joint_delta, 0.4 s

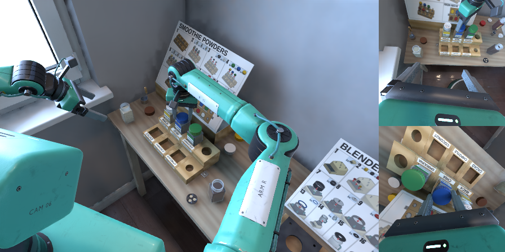R joints 87 9 -88 71 -94 90 47, 664 28 943, 0 0 -100, -25 97 0, 47. L joints 130 76 -122 136 -94 53 -155, 490 261 1066, 50 -37 -79, -60 -80 0, 110. Torso joints 613. Base. Camera 64 -219 1624, 62 22 -75, 36 -93 2

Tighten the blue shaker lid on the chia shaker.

R499500502500499503626495 B500500500
